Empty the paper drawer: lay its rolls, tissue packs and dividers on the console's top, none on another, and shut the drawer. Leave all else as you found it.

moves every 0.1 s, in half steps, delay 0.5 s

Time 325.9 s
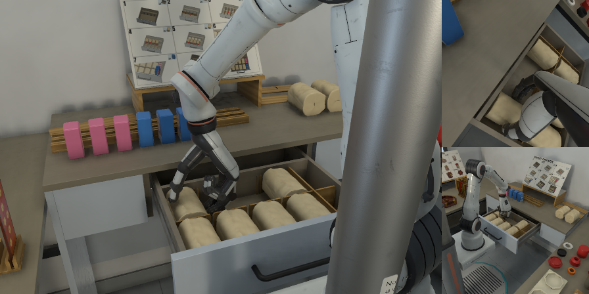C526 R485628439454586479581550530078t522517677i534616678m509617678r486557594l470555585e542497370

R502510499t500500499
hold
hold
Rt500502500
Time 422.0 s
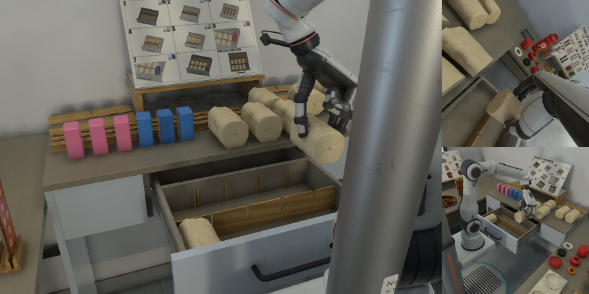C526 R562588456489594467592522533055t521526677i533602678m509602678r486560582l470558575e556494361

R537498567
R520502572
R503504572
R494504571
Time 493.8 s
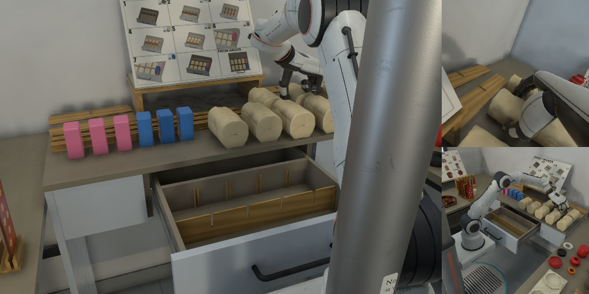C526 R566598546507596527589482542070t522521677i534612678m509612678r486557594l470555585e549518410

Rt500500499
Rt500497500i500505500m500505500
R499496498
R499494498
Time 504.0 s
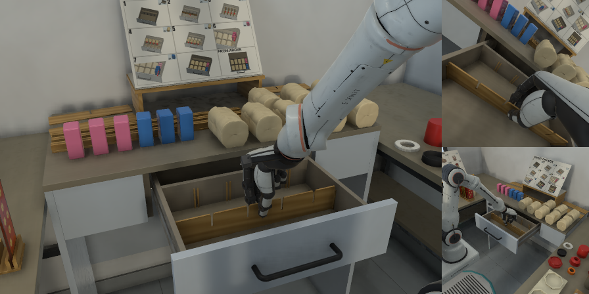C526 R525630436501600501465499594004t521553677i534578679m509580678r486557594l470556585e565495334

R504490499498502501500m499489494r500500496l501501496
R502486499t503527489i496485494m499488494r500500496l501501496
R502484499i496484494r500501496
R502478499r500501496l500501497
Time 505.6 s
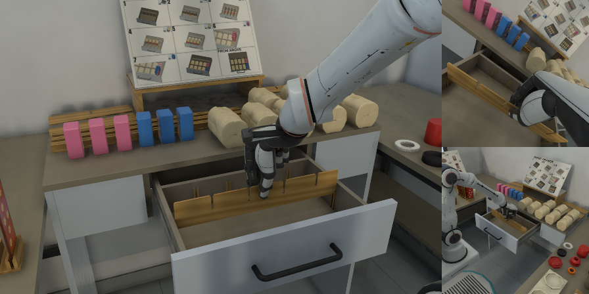C526 R525616436500600500466500594000t521556676i533576679m509576677r486559580l469559572e567494325

R490454496
R490452496
R489456494
R492470497
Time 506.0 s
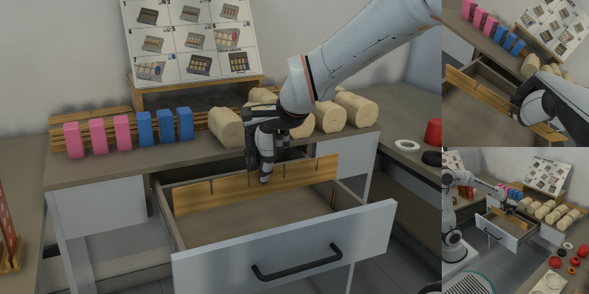C526 R524606436500600500466500594000t521556676i533575679m509576677r486560580l469559572e569493320

hold
hold
R502500499498500501500
hold
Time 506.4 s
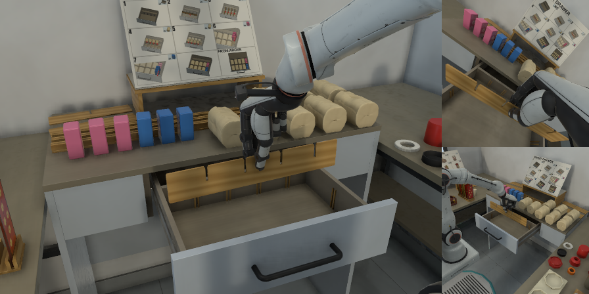C526 R522596435501600500466500594000t521556676i533575679m509576677r486560580l469559572e570493315

hold
hold
hold
hold
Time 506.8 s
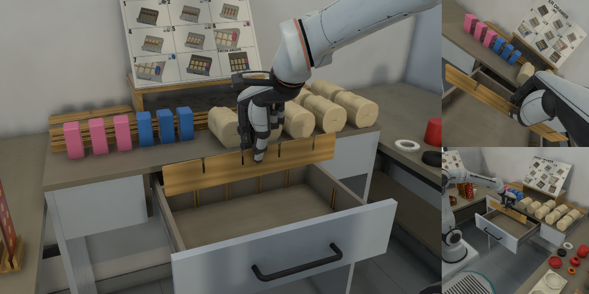C526 R521593434501600500466500594000t521556676i533575679m509576677r486560580l469559572e571493314

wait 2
R495496498503500501500
R485492495504500500500
R468488489507500502500
R453484484510500504500
R441480480513500506500
R432478480515500505500
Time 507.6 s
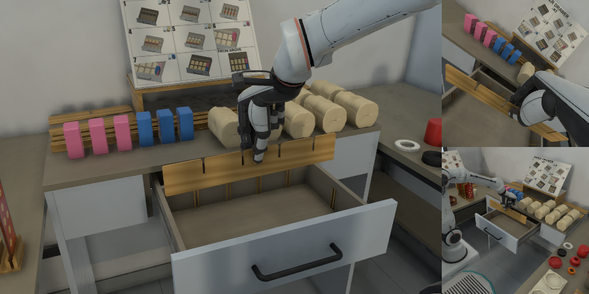C526 R521593434500600500466501594000t521556676i533575679m509576677r486560580l469559572e571493314

R425482480516500507500
R424484483516500507500
R431488489518498508500
R438490495518498508500
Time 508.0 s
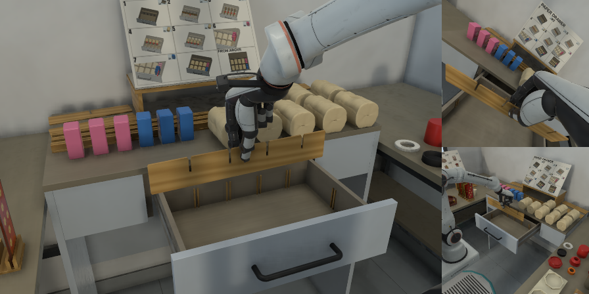C526 R512590432498600506466494594000t521556676i533575679m509576677r486560580l469559572e572493312

R444494499518500508500
R447496502518500508500
R448498504516500509500
R444498505519500510500
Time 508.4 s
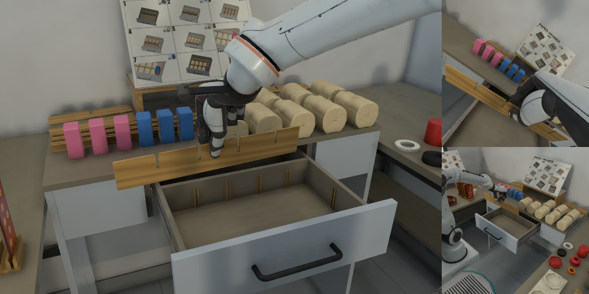C526 R496586429495598518466481592000t521556676i533575679m509576677r486560580l469559572e573493310

R438496505521500509500
R433496505523500510500
R432498512526500511500
R434504518526500511500
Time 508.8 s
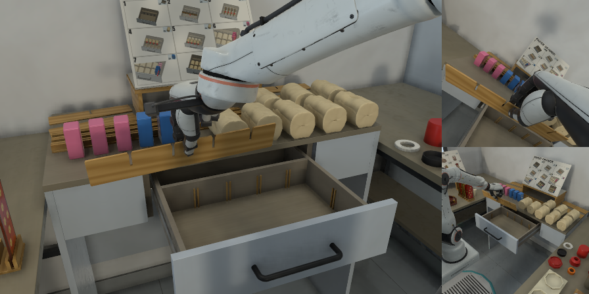C526 R483585430490594531467467588000t521556676i533575679m509576677r486560580l469559572e571493313

R445508528524500512500
R459508538524500512500
R468510545524500512500
R473514547522500513500
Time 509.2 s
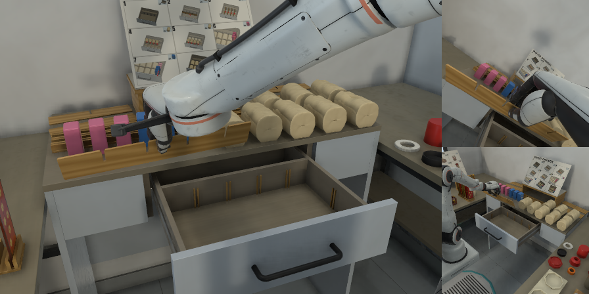C526 R468584432485587546470452582000t521556676i533575679m509576677r486560580l469559572e564493319

R476514548522500511500
R481514544518500508500
R487516537511500506500
R494518533509500505500
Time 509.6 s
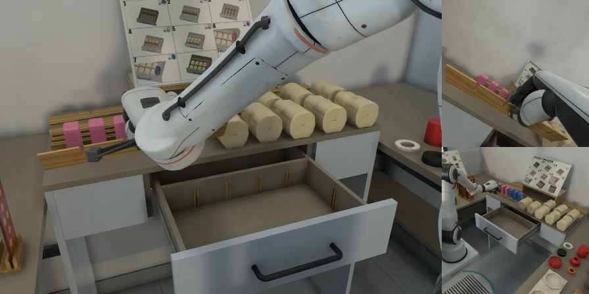C526 R456585439479577561474436572000t521556676i533575679m509576677r486560580l469559572e552496328

R500518526
R500518522
R500516517
R500514515
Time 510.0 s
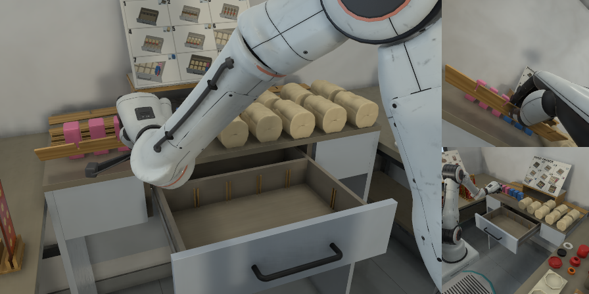C526 R449588450474566570478425562000t521556676i533575679m509576677r486560580l469559572e541502337

R500508511
R502504506
hold
hold
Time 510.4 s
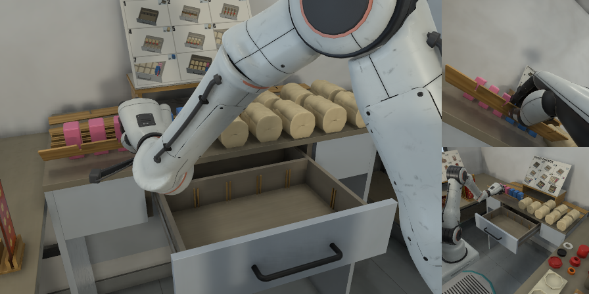C526 R448593455473564572479423561000t521556676i533575679m509576678r486560580l469559572e536506343

hold
hold
hold
R504496499
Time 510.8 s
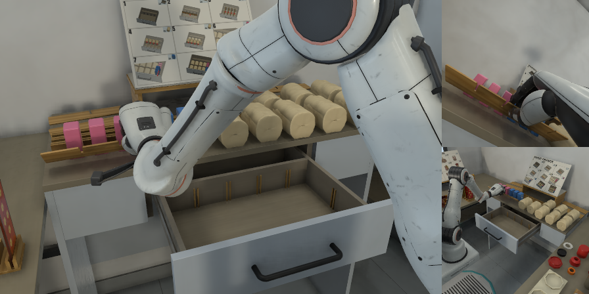C526 R448595458473564572480423561000t521556676i533575679m509576677r486560580l469559572e534508345

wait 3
R502500499
R500502500
R498506501
R498506501498500501500
R499506503
R501506504
R501506502
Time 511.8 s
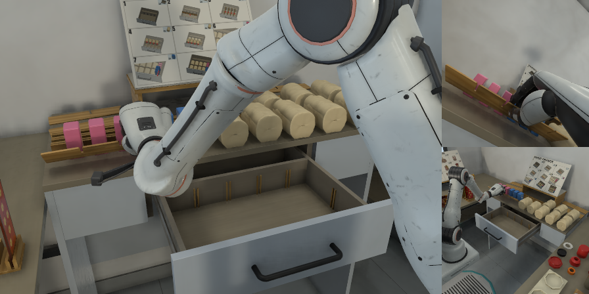C526 R448595458473564572480423561000t521556676i533575679m509576677r486560580l469559572e533508346

R502504499
R502504499
R502506499
R502506499
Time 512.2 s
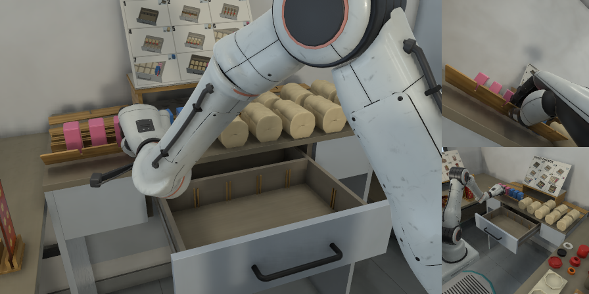C526 R447597459473564571480424561000t521556676i533575679m509576677r486560580l469559572e532509346

R503504497
R503502497
hold
hold
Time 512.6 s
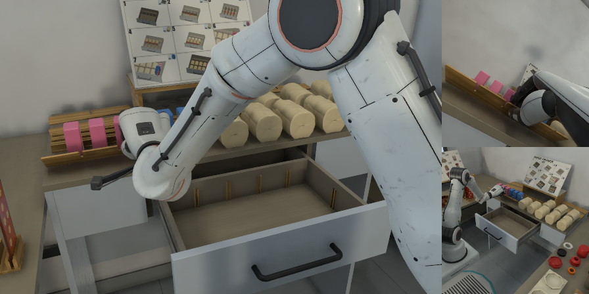C526 R447599459472564571480423561000t521556676i533575679m509576678r486560580l469559572e531510347

R503496501499502498500t503524491i497486494m499490495r500501499
R501494502t501511497i499494498m500495498r500501500
R500494504t500499500i500501500m500501500r500499500
R501492502r500499500
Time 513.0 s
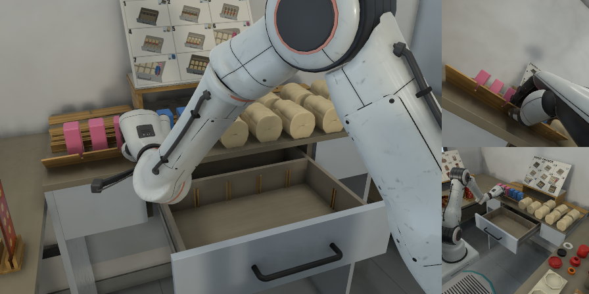C526 R447600459472564572480423561000t521557676i533575679m509576677r486560580l469559572e531510348

R504490499t500499500i499502500m500502500
R506490493t500499500i500502500m500502500
R506490489t500497500i500504500m500504500
R506488489t501493500i500508500m500506500r500499506l501498505
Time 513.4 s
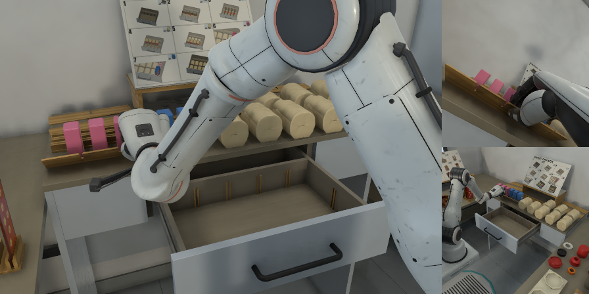C526 R447600459474565572480424562000t521555677i534575679m509577678r486561580l469559572e531510348

R506486487t501493499i500506499r500499505l500498505
R507486484t501495499r500498510l501497508
R508484482t500499500r500499506l500499505
R510484481t500502500r500499506l500500504
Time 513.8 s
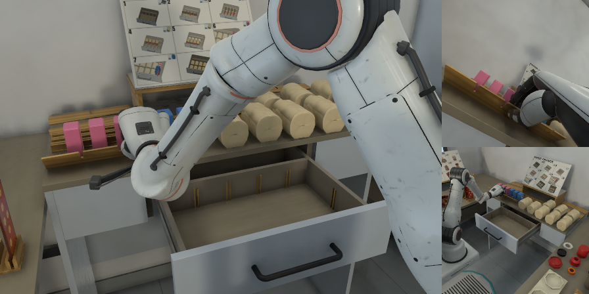C526 R447599459474565572480424562004t520553677i533578679m509579678r486560580l469559572e531510347

R508484482l500500502
R509482484t500501500i500501500m500501500r500500503l501500502
R515476477497500497500l501500502
R522472468491498495500i500501500m500501500l500500502
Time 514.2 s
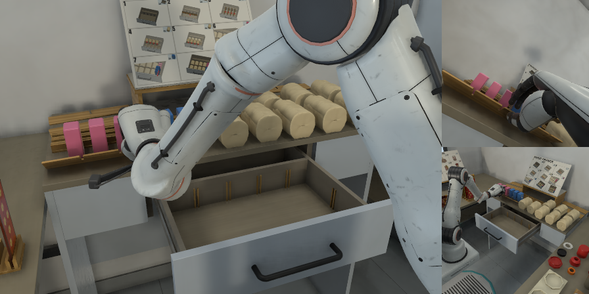C526 R448596456474565572480424561018t521545676i533584678m509585678r486557589l470556579e533508345

R523468465489498494500l500499501
R524470467489500494500l500499501
R522470468489500494500
R520470469489500494500
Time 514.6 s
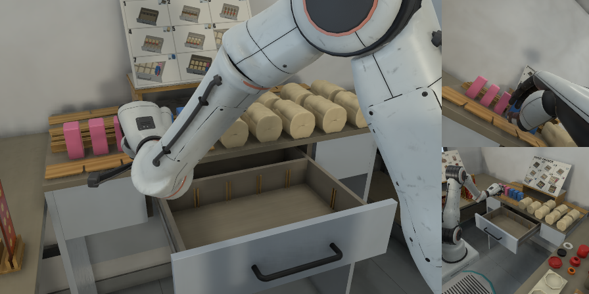C526 R449593452474565571480424562017t521547677i533585678m509585678r486557593l470556583e536505342

R513480480
hold
hold
hold
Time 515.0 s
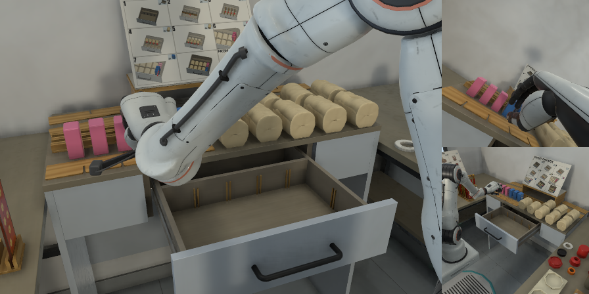C526 R454587444476571566476430567018t521547677i533586678m509586678r486557594l470555585e544499334

hold
hold
B496500500
B484500500
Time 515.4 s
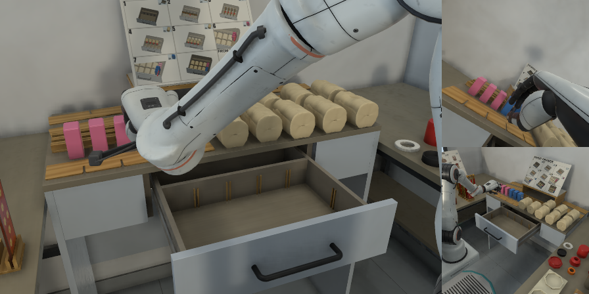C526 R456584441478574563474433570018t521547677i533586678m509586678r486557594l470555585e550497329

R503496497500500500500 B470499501
B465499501
B471499501
B487500500
hold
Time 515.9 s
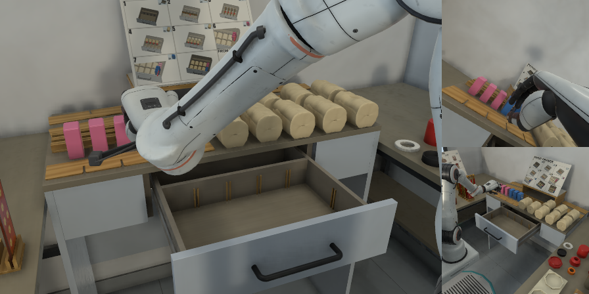C526 R456584440478574563474433570018t521547677i533586678m509586678r486557594l470555585e550497329

hold
hold
hold
R506496498498504501500t500498500i500502500m500502500
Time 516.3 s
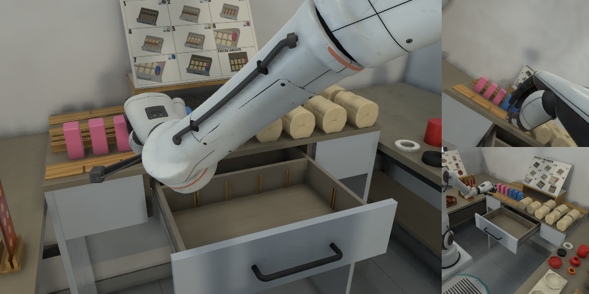C526 R461583426478574563474433569018t521547677i533586678m509586678r486557594l470555585e555497316

R509498496495508504500
R516496492492512507500
R522494489488518507500
R527492487482524509500
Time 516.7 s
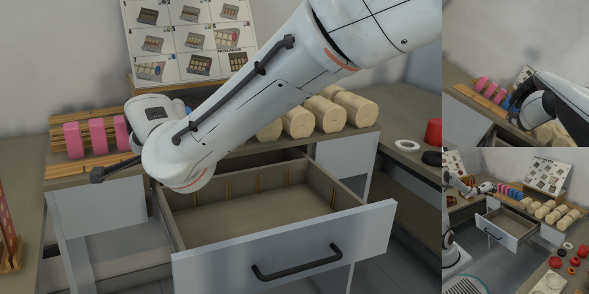C526 R461584427478574563474433570018t521547677i533586678m509586678r486557594l470555585e555497316

R529494486481528512500
R533494485481530512500
R533494485478530511500
R533492485478530511500
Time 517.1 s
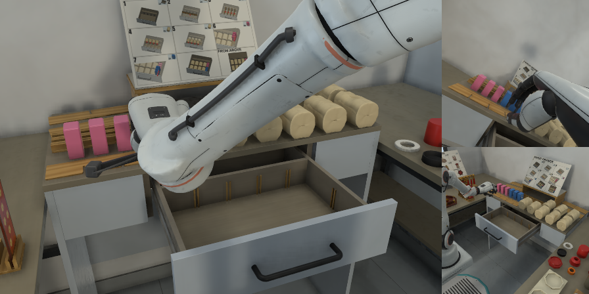C526 R463584426480576561482436574021t521545677i533588678m509588678r486557594l470555585e556496315

R533492485478530511500
R533492485478528511500
R532494487481528512500
R533496487481530512500
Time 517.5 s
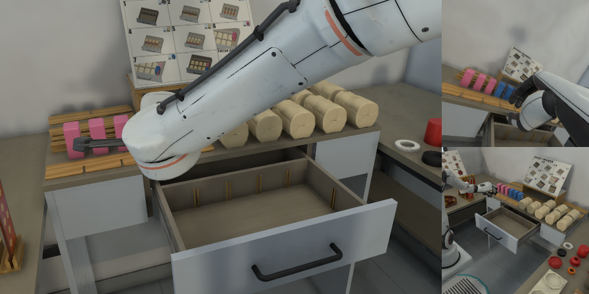C526 R470583423484583554504446584022t521545677i533588678m509588678r486557594l470555585e558496313

R533496485483530511500t500498500i500502500m500502500
R535498484487530510500
R536502483488532509500t500499500
R536504483491532510500
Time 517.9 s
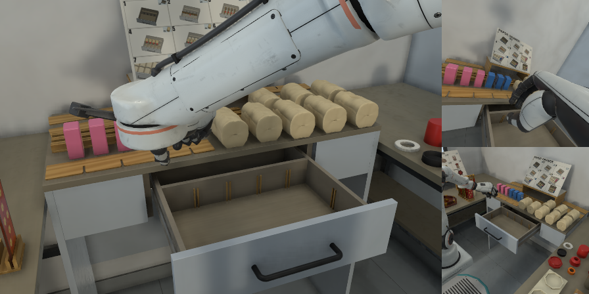C526 R477582419487589543528462588022t521545677i533588678m509588678r486557594l470555585e560495311

R536504483493534509500
R537504485495532509500
R537506485495532509500
R539506485493534509500
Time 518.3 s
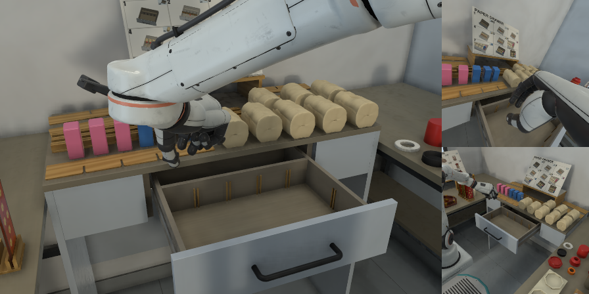C526 R484582416487592536550475583025t521543677i533589678m509590678r486557594l470555585e560495310

R539504485493534509500
R537504485495532509500
R537506485493532509500
R537506485493532509500
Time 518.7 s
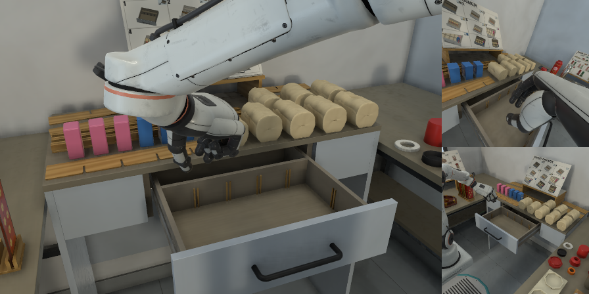C526 R491584412488593534570483569025t521543677i533590678m509590678r486557594l470555585e560495311

R535504486495532509500
R535504486495534509500
R538506487493534509500
R537506485493532509500
